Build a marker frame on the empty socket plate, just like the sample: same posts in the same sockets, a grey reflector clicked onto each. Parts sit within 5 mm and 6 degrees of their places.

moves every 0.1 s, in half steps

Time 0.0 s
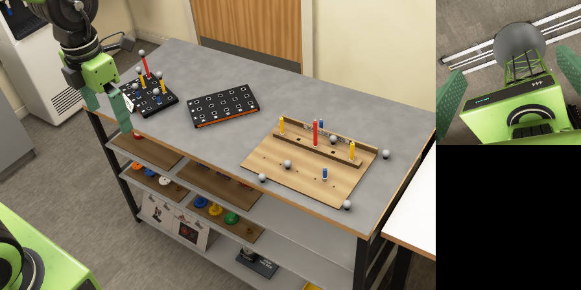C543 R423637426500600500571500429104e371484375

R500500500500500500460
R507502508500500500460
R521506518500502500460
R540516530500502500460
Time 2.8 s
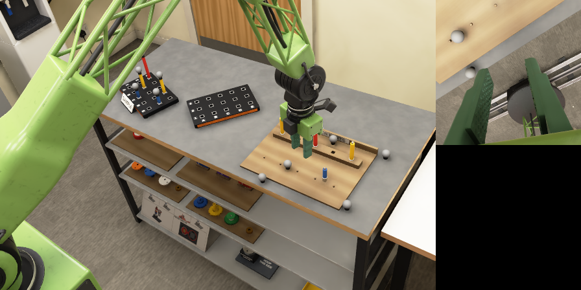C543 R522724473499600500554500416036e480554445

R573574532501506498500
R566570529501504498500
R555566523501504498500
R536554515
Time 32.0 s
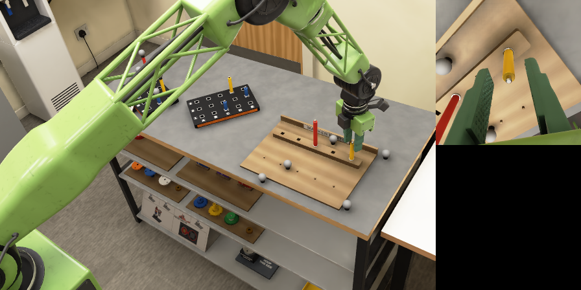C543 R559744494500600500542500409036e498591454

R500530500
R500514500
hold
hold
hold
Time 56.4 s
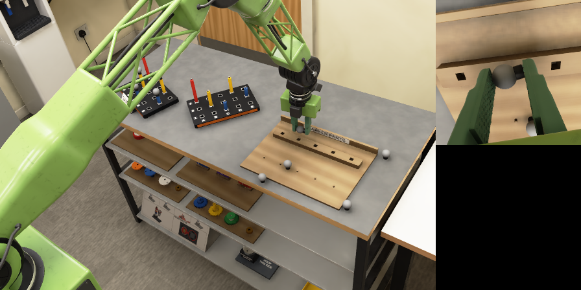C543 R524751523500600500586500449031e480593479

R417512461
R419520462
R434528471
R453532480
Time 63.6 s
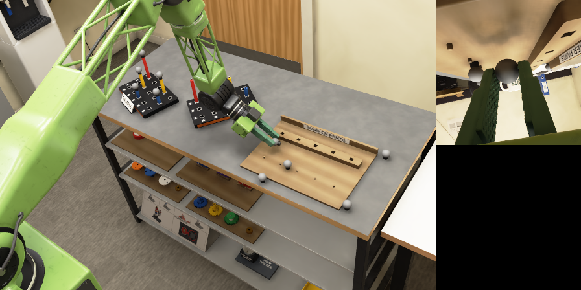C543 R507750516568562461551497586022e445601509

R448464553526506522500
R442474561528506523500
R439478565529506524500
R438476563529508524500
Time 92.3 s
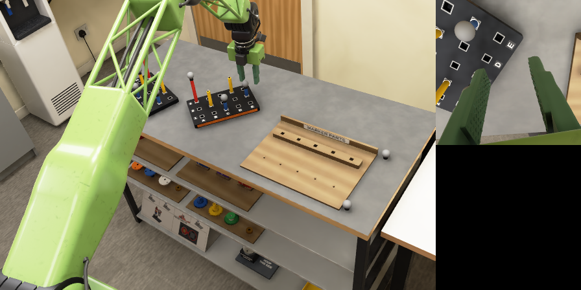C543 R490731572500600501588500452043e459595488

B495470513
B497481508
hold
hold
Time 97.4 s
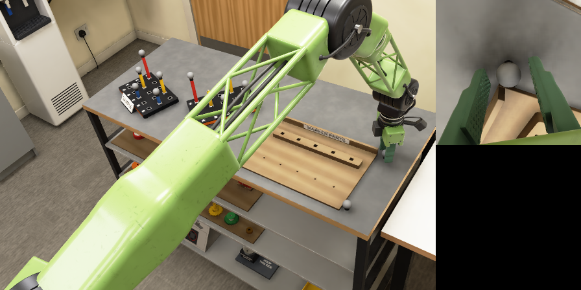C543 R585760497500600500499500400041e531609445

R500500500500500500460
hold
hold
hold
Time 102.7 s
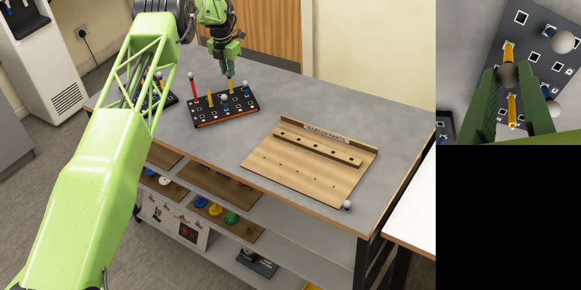C543 R471738596501600500579500439022e449622496

R500494500
hold
hold
hold
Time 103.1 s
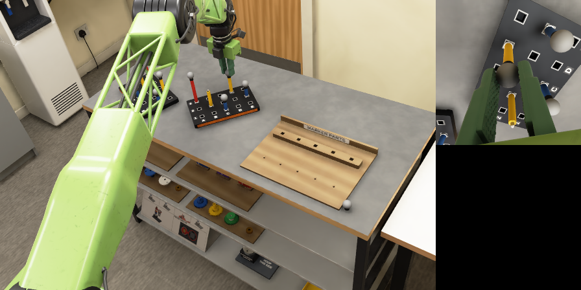C543 R471738596501600500579500439022e448622495

R500506500
R500510500
hold
hold
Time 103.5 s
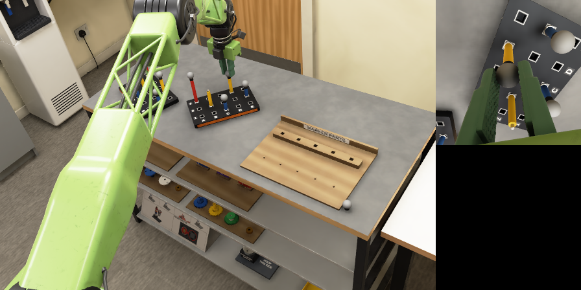C543 R471738596501600500579500439022e449622496

R500504500500500500522
hold
hold
hold
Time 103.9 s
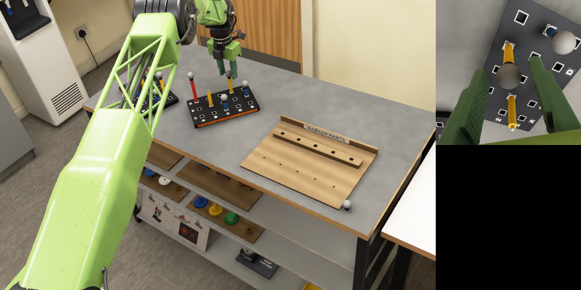C543 R471739596501600500579500439044e449623496

hold
R500498500
R500494500
R500482500
R502468496
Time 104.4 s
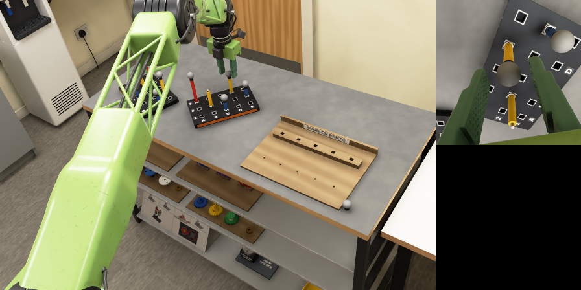C543 R471737596501600500579500439044e448621495

R512452478
R524448456
R540462431
R549484411
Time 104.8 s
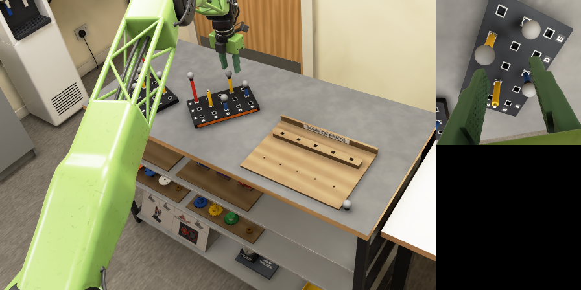C543 R476728587501600500579500439044e452606491

R555498403
R556502402
R556506402
R555510400
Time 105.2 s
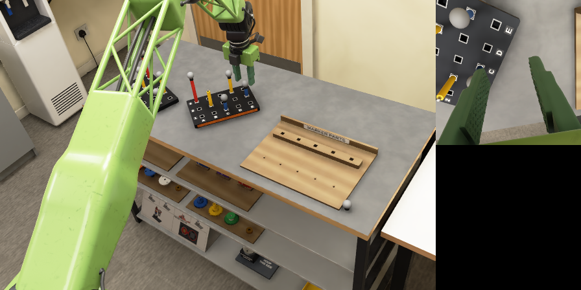C543 R487729566501600501579500439044e460590482

R555510400
R555510403
R556512402
R555514400
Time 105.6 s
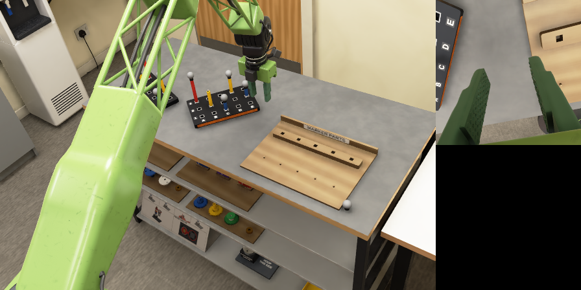C543 R499731545501600501579500439044e470581474

R555514400
R555514403
R555514403
R556516402
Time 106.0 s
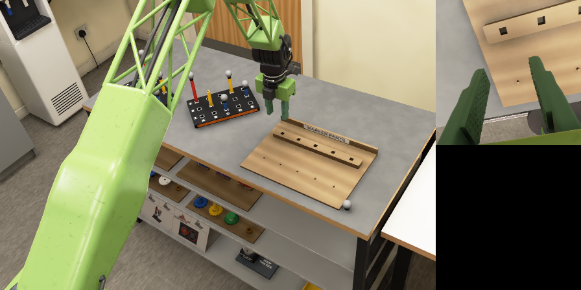C543 R510734524501600501579500439044e481575466

R556516402
R553514402
R553514402
R555516403499500501500
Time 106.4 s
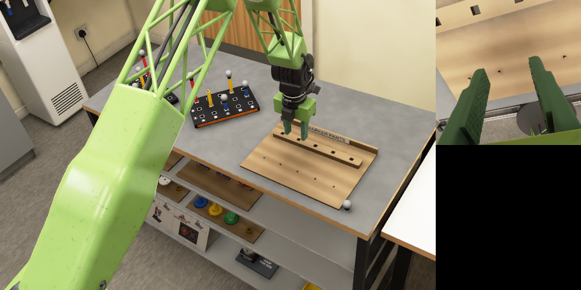C543 R522737503501600501579500439044e493572457

R556518402
R556518402
R553518402
R555518403
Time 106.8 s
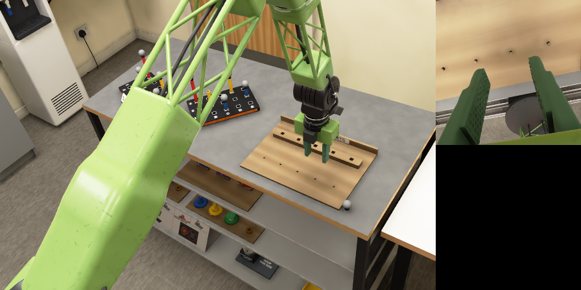C543 R533741482500600500579500439044e506571447

R555520403
R553520404
R546522414
R540524428
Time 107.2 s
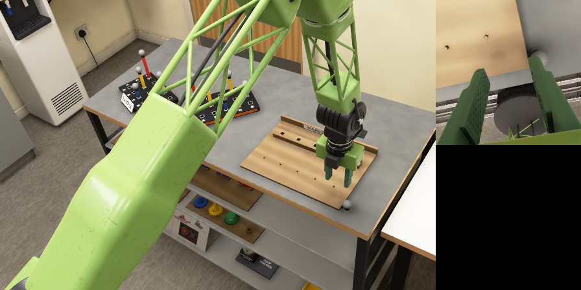C543 R544746462500600500579500439044e519573436

R526526454
R514524479
R503516494
hold
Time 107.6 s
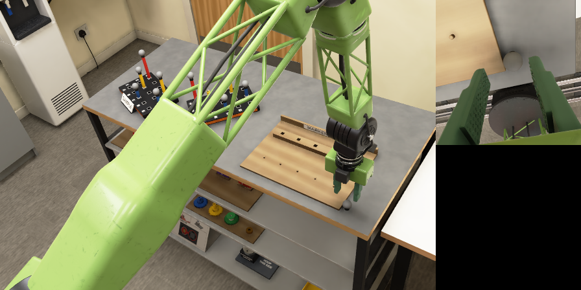C543 R548750455500600500579500439044e524576433

hold
hold
R501512499500492500500
R503524494500484500500
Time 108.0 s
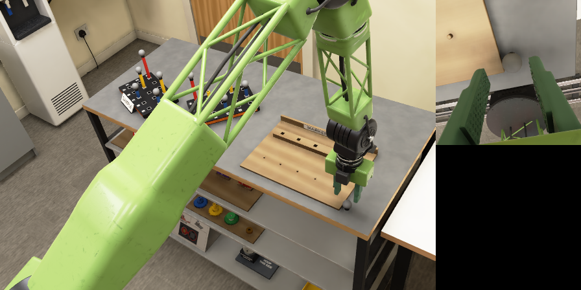C543 R548752455500600500581500442044e525577434

R504536496500482500500
R503536497500484500500
R501530499
R500522500
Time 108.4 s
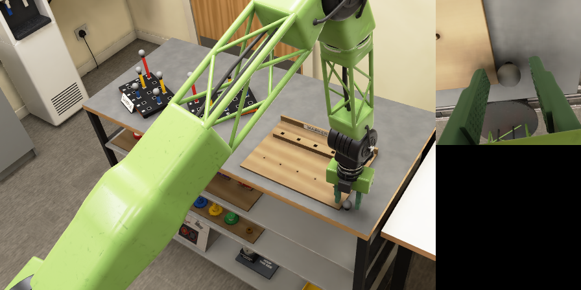C543 R548759454500600500586500449044e527583435

R500512500
hold
hold
hold
R500500500500498500460
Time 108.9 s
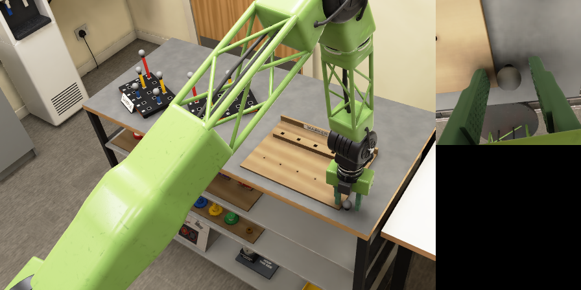C543 R548760454500600500586500449044e528585436

R500500500500498500460
R500500500500500500460
R500500500500500500466
hold
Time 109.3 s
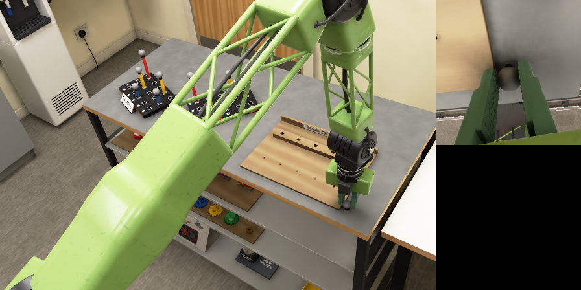C543 R548760454500600500586500450023e528585436

hold
R500490500
R500472500
R490458512
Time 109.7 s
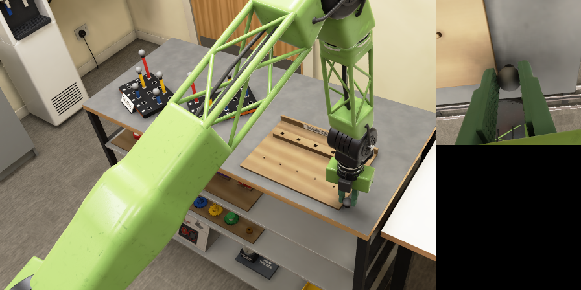C543 R548756454500600500586500450022e527582435

R473454533
R457462556
R443468574
R436476584
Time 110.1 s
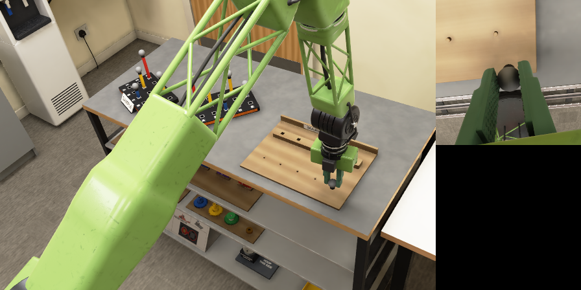C543 R538748467500600500586500450022e517575441

R433482589
R433482587
R433482587
R433482587
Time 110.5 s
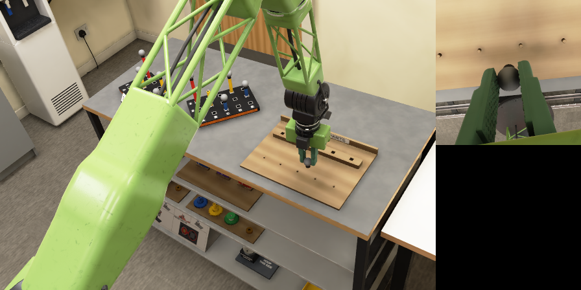C543 R524745486500600500586500450022e502574452

R431484588
R433482587
R433482587
R433484587
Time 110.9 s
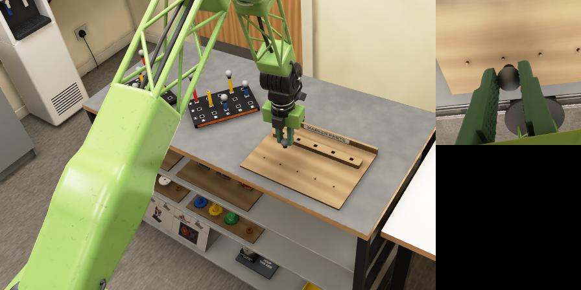C543 R510741505500600500586500450022e488573461

R431486588
R433484587
R433484587
R433484587
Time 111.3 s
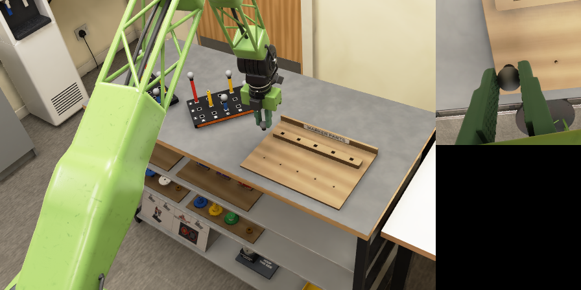C543 R496737524500600500586500450022e474575469

R431486588
R431486588
R433488587
R433488587
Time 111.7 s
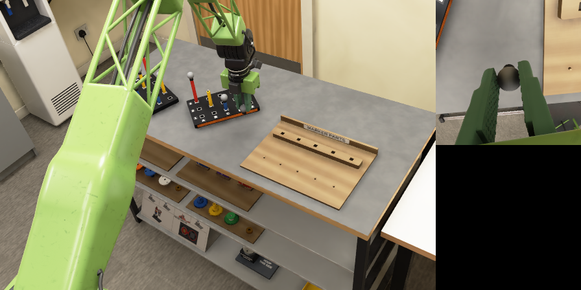C543 R482735542500600499586500450022e461578476

R433486587
R431486588
R431490588
R433492587
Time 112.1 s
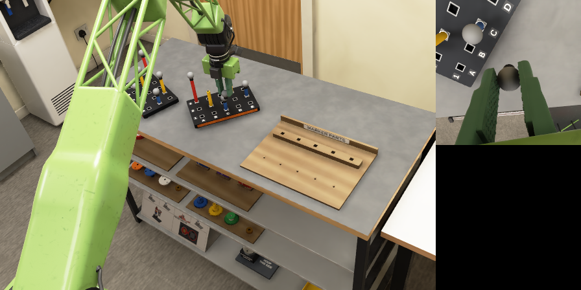C543 R467732561500600499586500450022e450585483

R433492587
R436498581
R445504573
R460512554
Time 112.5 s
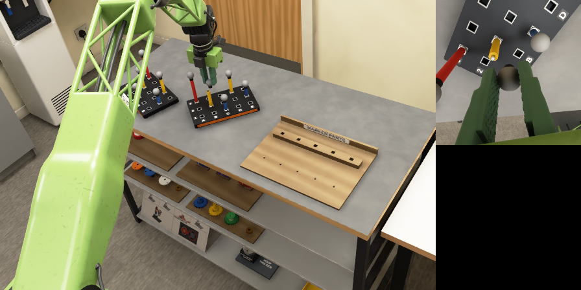C543 R455732578500600499586500450022e440595489

R478520532
R490520512
R497510503
hold
